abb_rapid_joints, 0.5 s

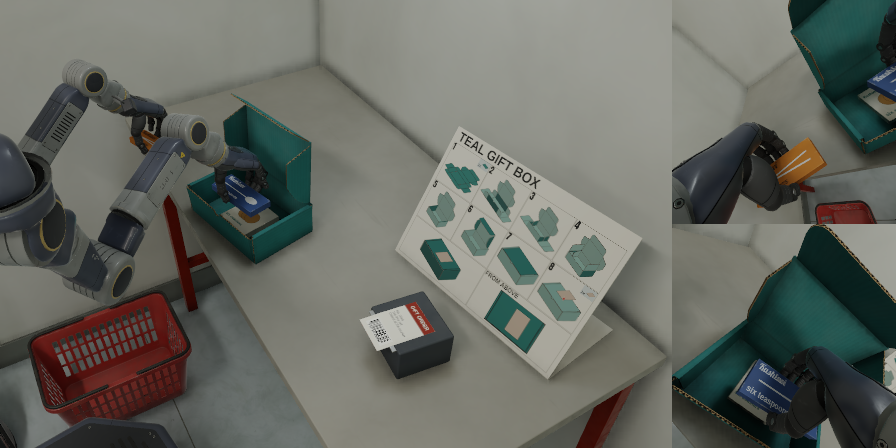R joints -48 37 21 74 -26 -74 20, 547 69 908, 0 0 -100, 99 11 0, 50, tips 14 11 124, 21 75 125, 4 76 125, -12 76 122, -28 88 109. L joints 34 15 -17 110 9 -87 -5, 473 311 933, 0 0 -100, -99 -15 0, 39, tips 15 -17 124, 20 -72 125, 4 -72 125, -12 -71 122, -28 -68 109. Torso joints 632. Base. Camera 21 -927 1774, 47 59 -66, 78 -63 0
T_ROB_R: MoveAbsJ [-48.2,36.8,20.7,74.3,-25.8,-74.2,20.3], vmax, fine, tool0;
T_ROB_R: g_MoveTo 49.6;
T_ROB_R: Set_thumb [14.3,10.9,124.2];
T_ROB_R: Set_index [20.9,75.2,125.4];
T_ROB_R: Set_middle [4.1,75.8,124.9];
T_ROB_R: Set_ring [-12.3,75.5,121.7];
T_ROB_R: Set_little [-27.7,88.3,109.5];
T_ROB_L: MoveAbsJ [34.4,15.0,-17.3,109.6,9.0,-87.0,-4.9], vmax, fine, tool0;
T_ROB_L: g_MoveTo 39.4;
T_ROB_L: Set_thumb [15.0,-17.2,124.5];
T_ROB_L: Set_index [20.3,-71.6,125.2];
T_ROB_L: Set_middle [4.0,-71.6,125.2];
T_ROB_L: Set_ring [-12.5,-71.1,121.7];
T_ROB_L: Set_little [-28.1,-68.3,108.9];
Set_torso [632.0];
Set_base [0.0,0.0,0.0];

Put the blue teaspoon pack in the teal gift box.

T_ROB_R: MoveAbsJ [-46.6,40.4,20.1,61.0,-29.3,-66.3,27.3], vmax, fine, tool0;
T_ROB_R: g_MoveTo 35.1;
T_ROB_R: Set_thumb [16.1,34.9,120.2];
T_ROB_R: Set_index [20.2,60.3,122.5];
T_ROB_R: Set_middle [4.2,70.0,123.8];
T_ROB_R: Set_ring [-12.5,71.0,121.0];
T_ROB_R: Set_little [-28.0,90.3,109.0];
T_ROB_L: MoveAbsJ [34.4,15.0,-17.3,109.7,9.0,-87.0,-4.9], vmax, fine, tool0;
T_ROB_L: g_MoveTo 24.5;
T_ROB_L: Set_thumb [14.5,-42.1,118.5];
T_ROB_L: Set_index [20.1,-58.4,122.1];
T_ROB_L: Set_middle [4.1,-64.8,123.3];
T_ROB_L: Set_ring [-11.7,-66.9,120.9];
T_ROB_L: Set_little [-28.0,-68.1,108.9];
Set_base [0.1,0.0,0.0];
